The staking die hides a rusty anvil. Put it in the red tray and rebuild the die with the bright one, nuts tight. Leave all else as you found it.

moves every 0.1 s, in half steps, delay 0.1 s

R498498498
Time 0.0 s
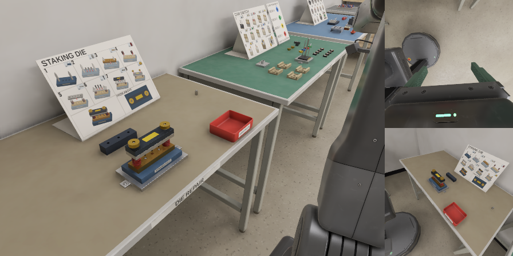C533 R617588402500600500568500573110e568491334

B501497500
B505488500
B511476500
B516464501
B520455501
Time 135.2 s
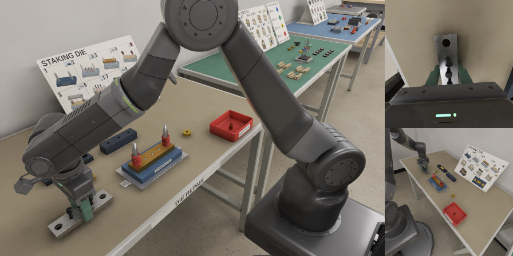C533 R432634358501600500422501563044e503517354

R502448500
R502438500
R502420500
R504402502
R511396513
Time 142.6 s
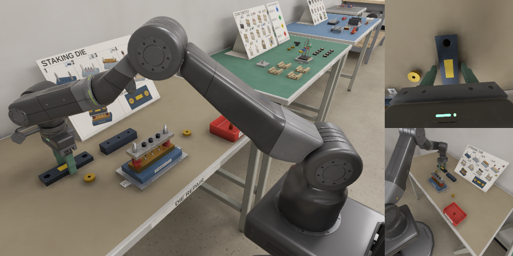C533 R405636401500600500423500563061e486537377

hold
R504496500500500500460
R504498500500500500460
R502498500500500500460
hold
hold
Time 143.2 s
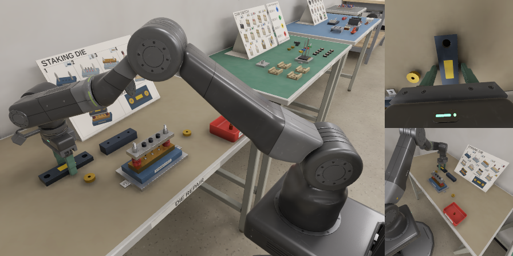C533 R405637401500600500423500563050e485538377

R504498500500500500460
R504498500500500500490
R504498500500500500490
R504498500500500500490
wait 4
R502488500
R504474500
R510446501
R522428502
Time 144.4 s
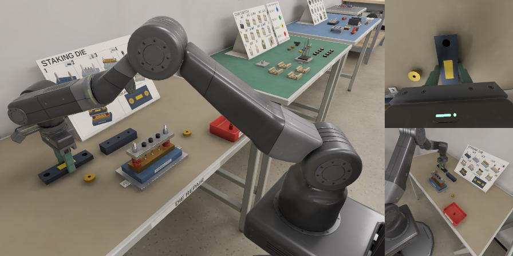C533 R406634401501600499423501563044e486537377

R548420504
R570426506
R584438508
R590450506
R594454507
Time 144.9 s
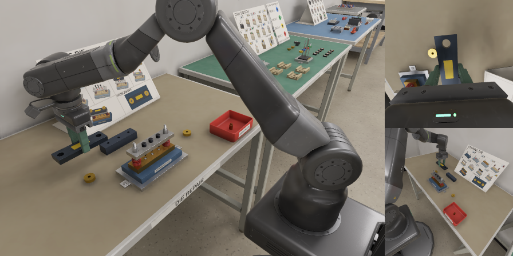C533 R422617402500600500423500563044e500520376

R596454509
R594454509
R594454509
R594454509
R594456507
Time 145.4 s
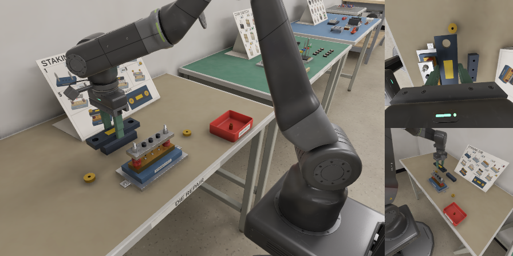C533 R448605405500600500423500563044e521503376

R592462506
R584472508
R564496506
R542518504
R520522502
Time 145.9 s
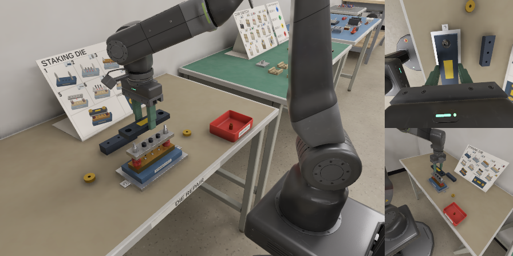C533 R469601406500600499423500563044e540494375

R508514501
R502506500
R502498500
hold
hold
R502502498
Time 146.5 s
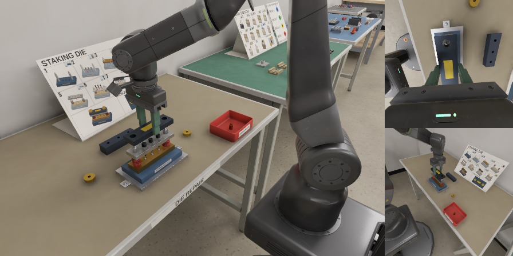C533 R470605406501600500423501563044e540494375

R502510498
R504516498
R504518500
R504518500
R502516500
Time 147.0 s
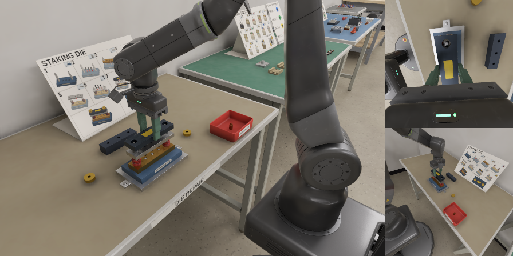C533 R470610406501600500423501563044e537495376

R502512500
R504510498
hold
hold
hold
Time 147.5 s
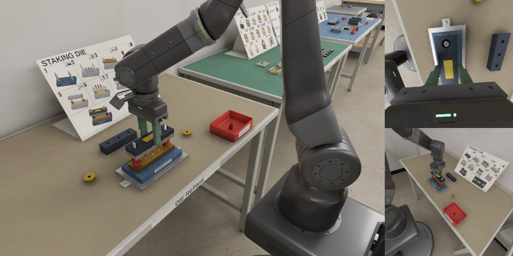C533 R470614406500600500423500563044e535496376

hold
R502500500500500500514
hold
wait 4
R502484498
R504466502500500500492
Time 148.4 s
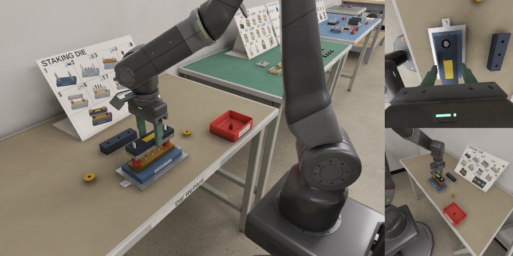C533 R470614406500600500423501563058e534496376

R514448517500496500500
R525440538500490500500
R539468562500484500500
R549508581500476500500
R552528587500470500500
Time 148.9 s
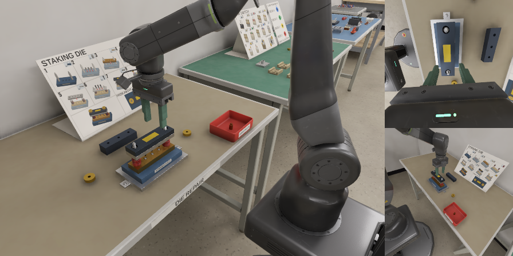C533 R475603414500600500418500557050e542493377

R552532587500468500500
R554534585502466500500
R552538585502466500500
R547548577500470500500
R539558562500472500500
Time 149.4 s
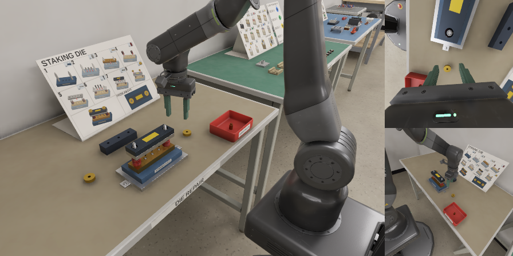C533 R489612438500600499405500530050e541495389

R527562539502478500500
R514556519502486500500
R506540505
R502524500
R500510498
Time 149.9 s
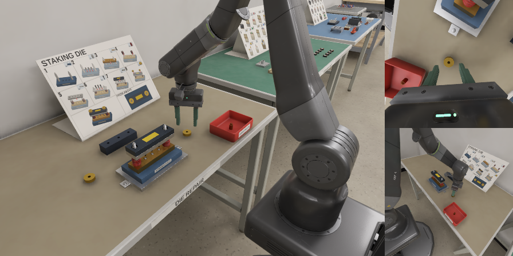C533 R495627448500600499401500513050e534501399

hold
hold
hold
R502500500
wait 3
R502508498
R502518498
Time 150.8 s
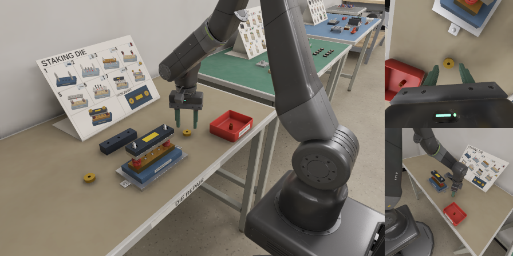C533 R495629448500600500401500513050e533502400

R502528498
R502530498
R502524500
R502514498
R502506498
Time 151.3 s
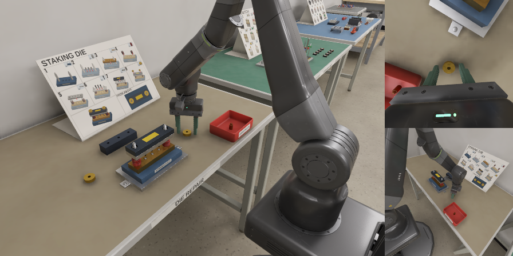C533 R495636448500600499401500513050e530505402

hold
hold
R500498498500500500460
R500498498500500500460
R502498500500500500460
hold
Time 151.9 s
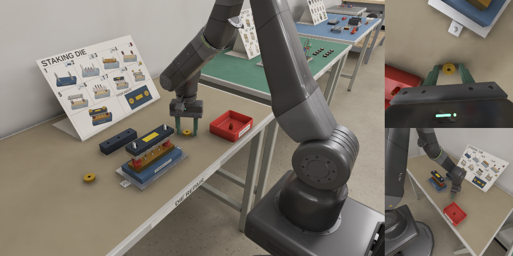C533 R495637448500600500401500513050e529505403

R502500498500500500461
hold
hold
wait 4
R500486498500496500500
R500470498500492500500
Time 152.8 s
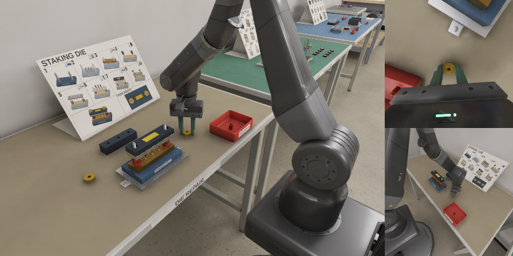C533 R496637448501600499401501513029e529505403

R502450500502480500500
R502434498500470500500
R497428494500466500500
R493428487500466500500
R488434475500466500500
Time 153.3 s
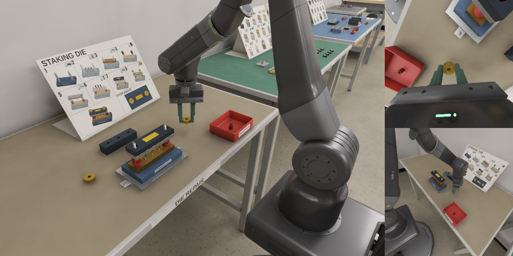C533 R495621447500600500401501489029e537499397

R481442464500466500500
R476452454500466500500
R473460445498466500500
R471466441498466500500
R471470441498466502500
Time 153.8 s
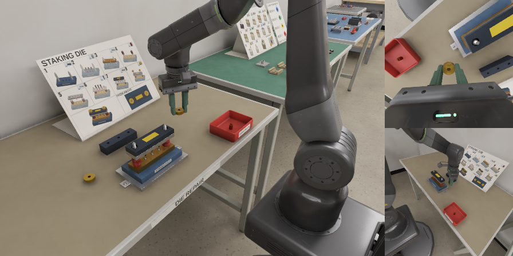C533 R488607436501600500410501457029e544494386

R469472439500466502500
R471476439500466500500
R475488447500464500500
R480504460498466500500
R488514477498476500500
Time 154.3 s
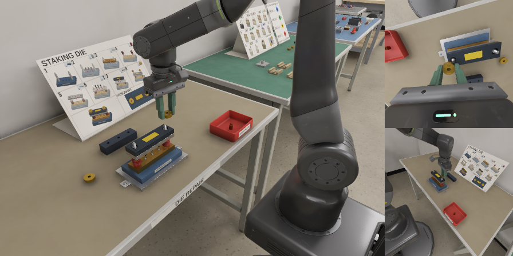C533 R480602420501600501429501429029e546492379

R497514492500488502500
R500508498500494502500
hold
hold
hold
R504504500
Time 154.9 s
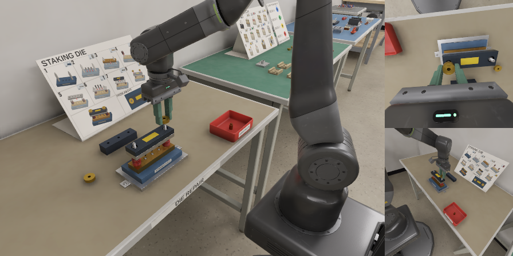C533 R479604418500600500436500423029e544493379

R504508500
R502512500
R502512500
R502512500
R502510500
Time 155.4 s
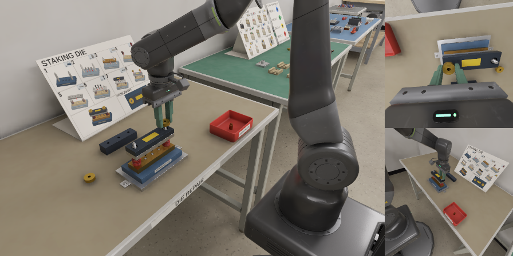C533 R479607418500600500436500423029e543493379

hold
hold
R502502500500546500500
R502502500500590500500
R502502500500604500500
